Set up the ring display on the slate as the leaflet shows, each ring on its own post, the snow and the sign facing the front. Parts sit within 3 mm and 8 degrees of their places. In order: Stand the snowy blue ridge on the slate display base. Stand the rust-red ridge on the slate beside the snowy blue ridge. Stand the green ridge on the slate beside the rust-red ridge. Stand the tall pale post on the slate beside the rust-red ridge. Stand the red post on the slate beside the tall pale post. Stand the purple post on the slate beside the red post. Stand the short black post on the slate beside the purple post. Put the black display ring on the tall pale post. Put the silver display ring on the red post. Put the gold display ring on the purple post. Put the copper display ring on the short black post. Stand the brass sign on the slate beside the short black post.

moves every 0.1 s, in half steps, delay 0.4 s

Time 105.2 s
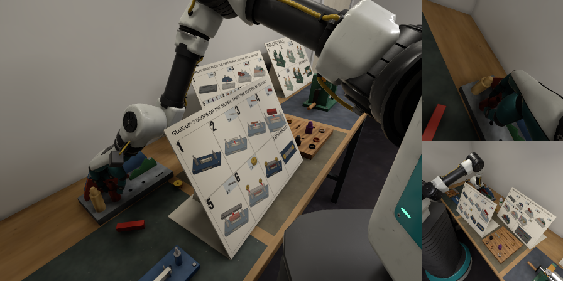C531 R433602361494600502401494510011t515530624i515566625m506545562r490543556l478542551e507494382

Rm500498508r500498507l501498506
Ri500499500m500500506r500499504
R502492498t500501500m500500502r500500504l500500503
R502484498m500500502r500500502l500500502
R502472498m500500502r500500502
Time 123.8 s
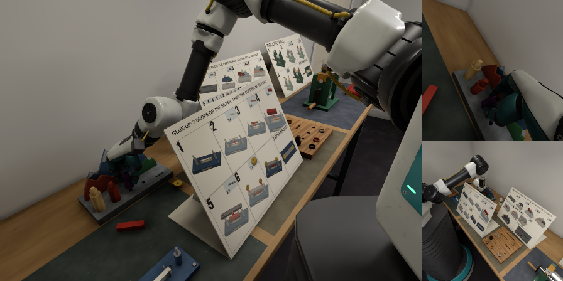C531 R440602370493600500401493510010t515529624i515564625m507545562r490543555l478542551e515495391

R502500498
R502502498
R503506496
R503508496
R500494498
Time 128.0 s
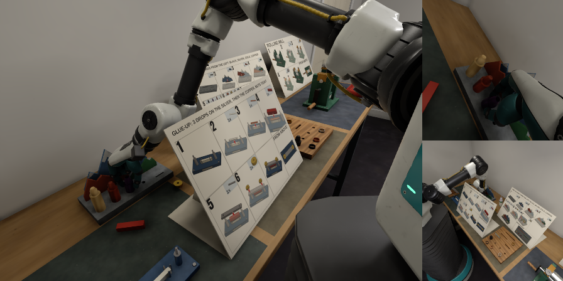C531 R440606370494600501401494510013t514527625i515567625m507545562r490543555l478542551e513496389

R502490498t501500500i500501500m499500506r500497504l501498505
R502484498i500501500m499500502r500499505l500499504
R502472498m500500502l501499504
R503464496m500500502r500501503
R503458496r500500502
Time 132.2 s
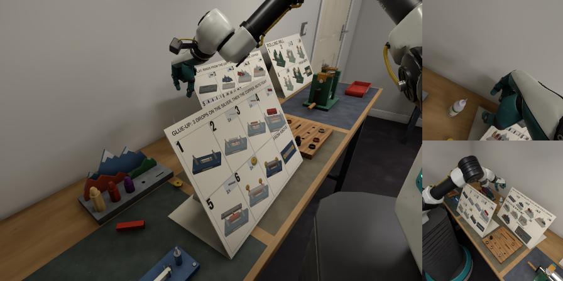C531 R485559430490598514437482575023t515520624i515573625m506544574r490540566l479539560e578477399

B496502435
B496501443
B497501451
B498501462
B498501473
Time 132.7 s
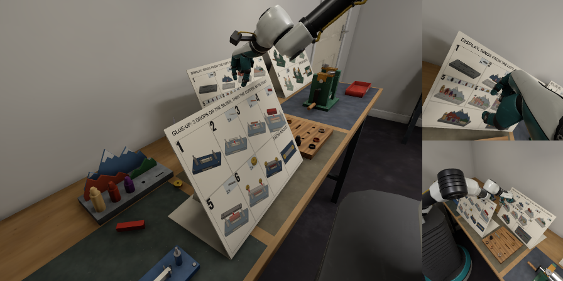C531 R525559446493598517458482589023t515520624i515573625m506544574r490540566l479539560e605477393

B499500484
hold
hold
hold
hold
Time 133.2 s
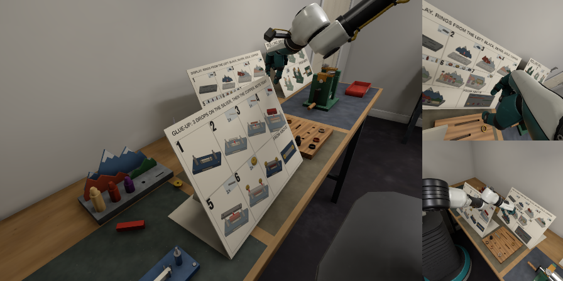C531 R552559450496598517472482594023t515520624i515573625m506544574r490540566l479539560e625477385

hold
R511516488498500500500
R522538480495500497500
R535562470493500496500
R540576461491500496500
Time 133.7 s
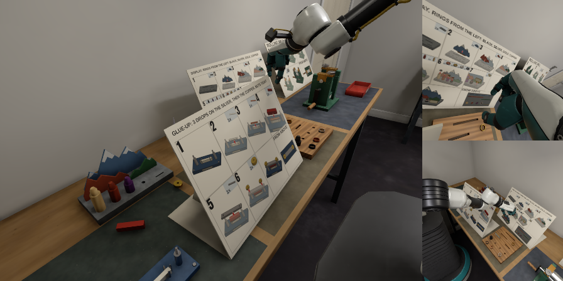C531 R552559451496598517472482594023t515520624i515573625m506544574r490540566l479539560e625477385

R542584451489502496500
R542582443489502496500
R541578437489500496500
R541574431490500498500
R534562433492502500500
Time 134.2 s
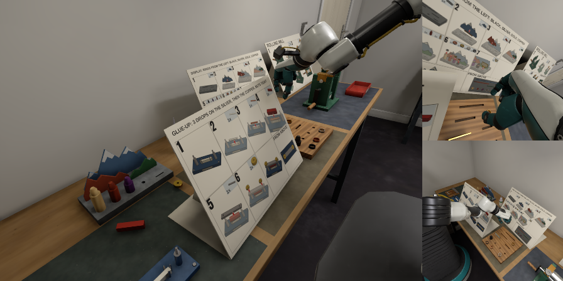C531 R559574444499599511471489595023t515520624i515573625m506544574r490540566l479539560e633487389

R527552438492502500500
R517538455494502501500
R508528471
R503516486498500500500
R499504494
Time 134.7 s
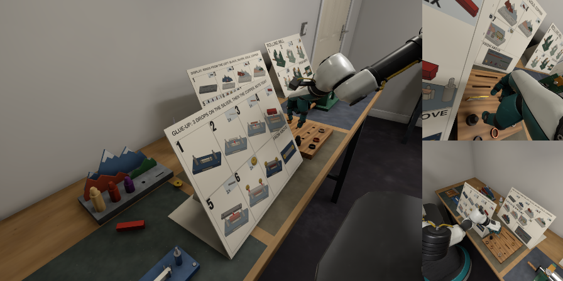C531 R570594427500600502473498596023t515520624i515573625m506544574r490540566l479539560e650512389

hold
hold
hold
hold
R498498500
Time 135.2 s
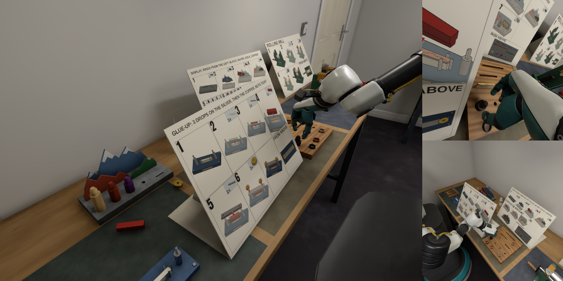C531 R571598423500600500473500596023t515520624i515573625m506544574r490540566l479539560e651515388

hold
R498500500
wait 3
R496512499
R494528499
R496534499
R498532500
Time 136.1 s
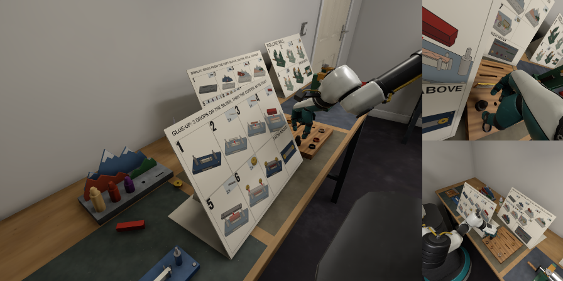C531 R571599423500600500473500596023t515520624i515573625m506544574r490540566l479539560e651515388

R498524498
R498516498
R498508498
hold
hold
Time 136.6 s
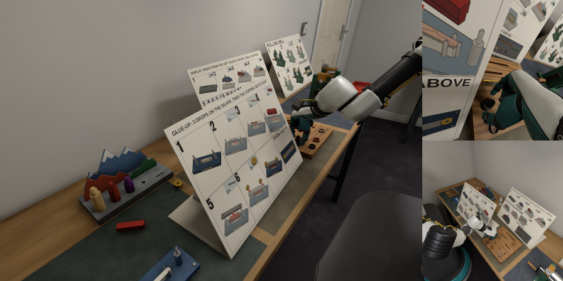C531 R571607423500600500473500596023t515520624i515573625m506544574r490540566l479539560e644511392

Rt500506500i500495500
hold
Rt500506500i500495500
Rt500505500i500495500
Rt500505500i500495500
Rt500499500i500495500
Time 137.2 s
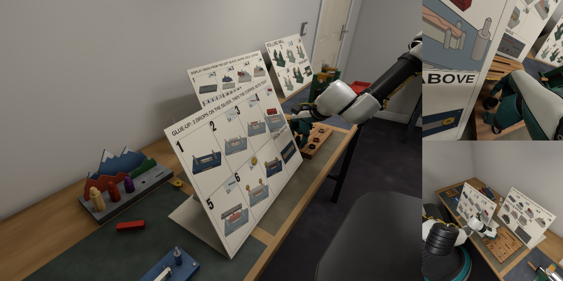C531 R571608423500600500473500596019t515523625i515571625m506544574r490540566l479539560e642510393

Rt500499500i500495500
Rt500503499i500498499
Rt501510498i501496498m500500498r500500499l500500499
Rt501514496i501492497m500500497r500500497l501500497
R498496498t501512497m500500497
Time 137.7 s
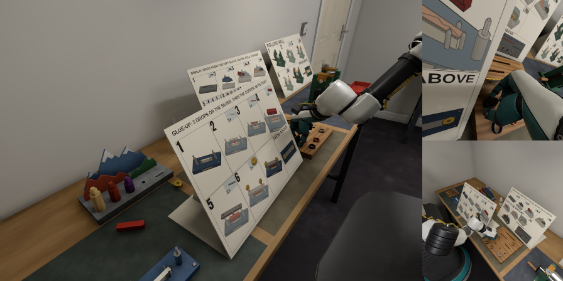C531 R571608423500600500473500596012t515528625i515565626m506544574r490540566l479539560e642510393

R498492498i501491498m500500497r500500497l501501497
R498488498m500500497r500500497l501501497
R500484498m500500497
R498480498m500500497r500500497l500500498
R498480498
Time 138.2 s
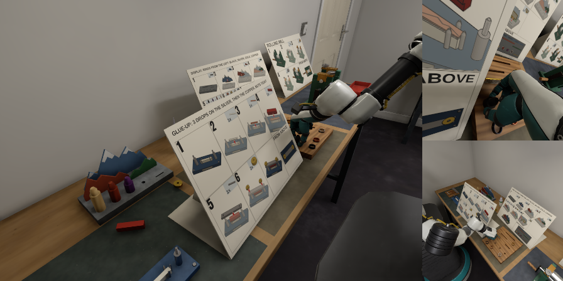C531 R571608423500600500473500596010t515529624i515564625m506544572r490540563l479539557e642510393

R498482498m500500497r500501497l500500498
R498486500
R498488500m500500497l500501498
Rm500500497r499501498
hold
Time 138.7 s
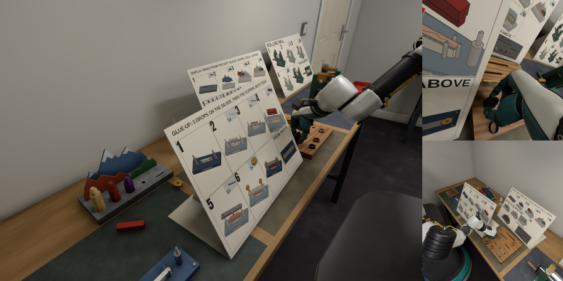C531 R571604423500600500473500596010t515529624i515564625m507544567r490540559l479540554e646512391

hold
R491480506504498503500m500501499r500502499l500501499
R478458520505498505500
R462440535509496508500
R452432545513494509500
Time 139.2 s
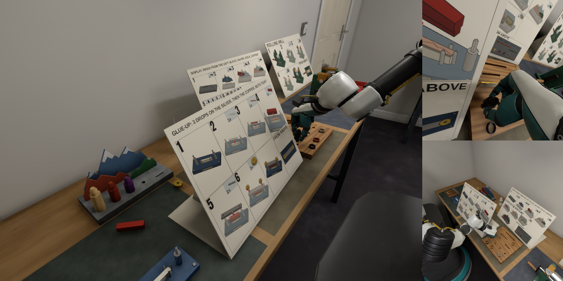C531 R571603423500600500473500596010t515529624i515564625m507544563r490541556l478541552e647512391

R443424552514494511500
R441422549514494513500
R440420545513492515500
R439416541511492515500
R438414534509492514500
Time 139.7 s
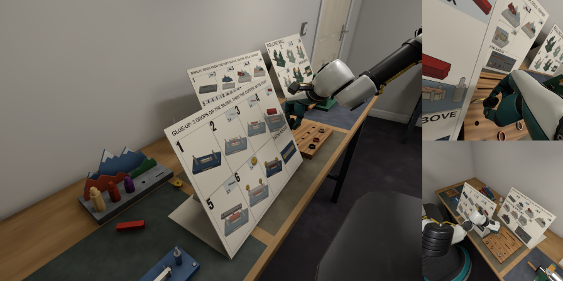C531 R564592430495600506470493595010t515529624i515564625m507545562r490543556l478542551e644505391

R439416529509492514500
R445424521507494514500
R454434515506494511500
R465448509504496509500
R476462505503498507500
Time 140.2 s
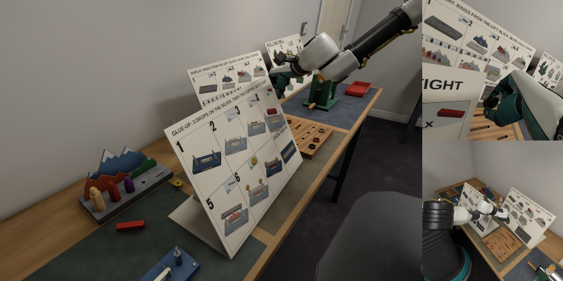C531 R548572443483597515466480592010t515529624i515564625m507545562r490543556l478542551e631489390

R487478502
hold
hold
hold
R501496496
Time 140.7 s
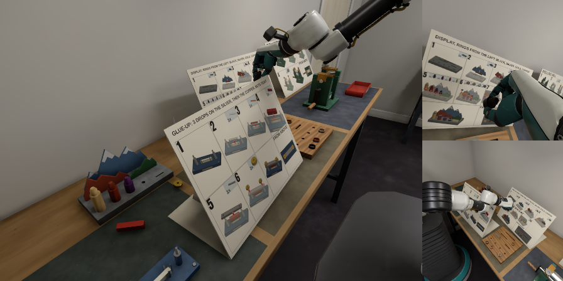C531 R537557447473595519464472589010t515529624i515564625m507545562r490543556l478542551e623479387

hold
B501500506
B502500518
B504500530
B506500542
B507500553
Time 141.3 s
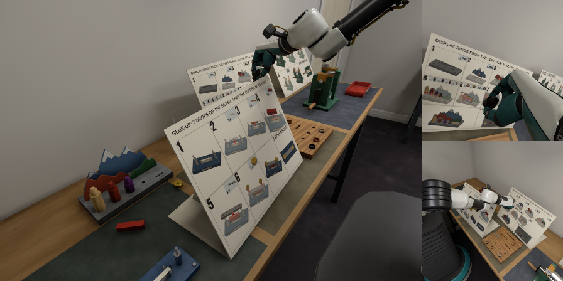C531 R536556447473595519464472589010t515529624i515564625m507545562r490543556l478542551e623479387

B508500562
B509500568
B509500573
B510500575
B510500575
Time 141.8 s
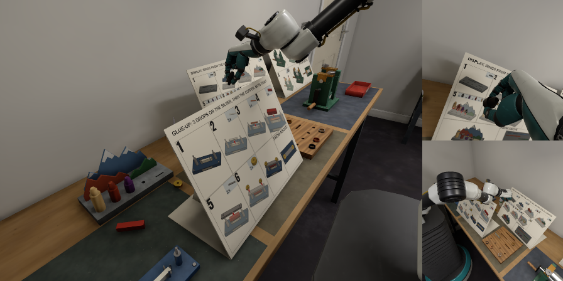C531 R510556441471594514451472583010t515529624i515564625m507545562r490543556l478542551e608479393

B509500573
B508500568
B508500563
B507500554
B506500543
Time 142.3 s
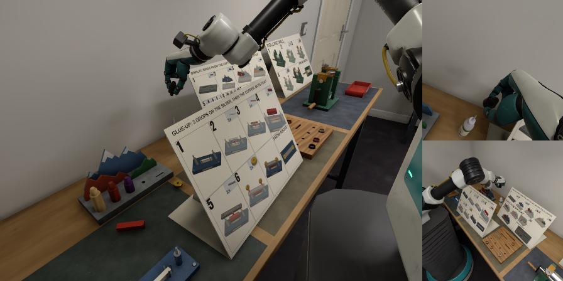C531 R461557417468595505428472564010t515529624i515564625m507545562r490543556l478542551e566479401

B505500533
Rt500509498i501490497 B503500520
hold
hold
hold
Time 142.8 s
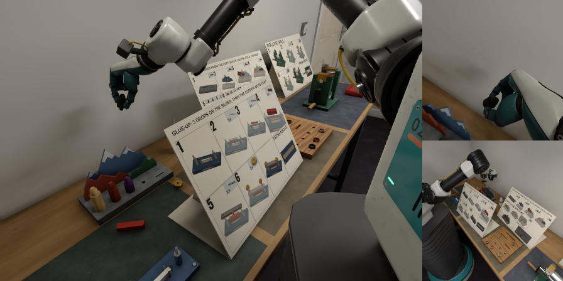C531 R435557394468595499418472550010t515529624i515564625m507545562r490543556l478542551e541479399

hold
hold
hold
hold
hold
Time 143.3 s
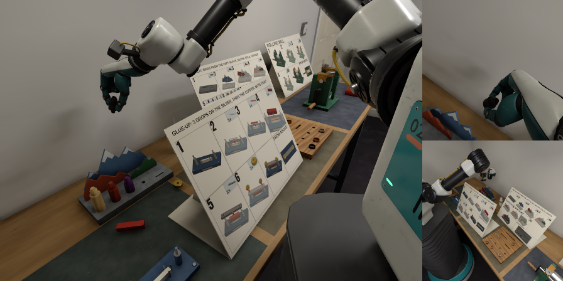C531 R434556393467594498417472548011t514529624i515564625m507545562r490543556l478542551e539479399

R504518489503494496500
R506546479506488493500
R510574469507480487500
R515588464507476483500
R524596462508474481500
